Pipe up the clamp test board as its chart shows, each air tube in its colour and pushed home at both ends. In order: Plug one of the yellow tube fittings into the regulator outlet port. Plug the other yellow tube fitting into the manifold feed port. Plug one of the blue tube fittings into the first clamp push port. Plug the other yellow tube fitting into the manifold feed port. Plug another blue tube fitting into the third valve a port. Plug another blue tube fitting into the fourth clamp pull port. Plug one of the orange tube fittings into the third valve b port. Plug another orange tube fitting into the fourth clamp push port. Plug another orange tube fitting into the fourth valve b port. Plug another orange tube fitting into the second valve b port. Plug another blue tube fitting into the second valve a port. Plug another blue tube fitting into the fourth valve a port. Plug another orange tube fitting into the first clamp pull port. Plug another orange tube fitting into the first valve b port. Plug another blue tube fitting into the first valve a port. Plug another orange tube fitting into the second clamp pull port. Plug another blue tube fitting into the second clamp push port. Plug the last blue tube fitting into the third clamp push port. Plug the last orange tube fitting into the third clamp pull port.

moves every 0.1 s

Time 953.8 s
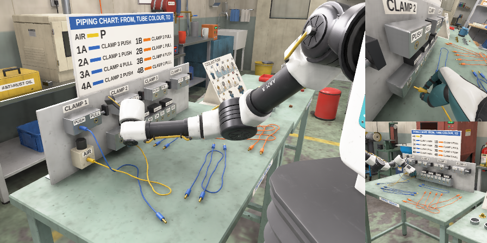C522 R455618482463591519547501588000t516537625i516555626m506544566r490542559l478541553e538570425

R494498502
R496498502
hold
hold
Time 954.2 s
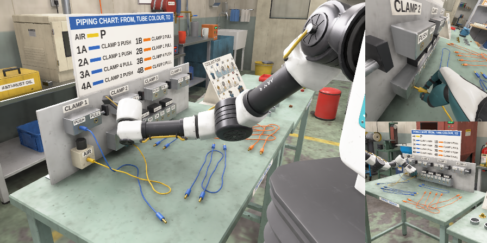C522 R453618483463591519547501588000t516537625i516555626m506544566r490542559l478541553e536570423

hold
R500498500
R500498501500499500500
R499499501
R499498501500499500500
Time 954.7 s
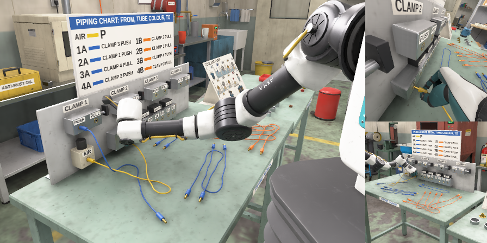C522 R452618484462591519546501589000t516537625i516555626m506544566r490542559l478541553e535570423

R498498500
R499498500
R500498500
hold
hold
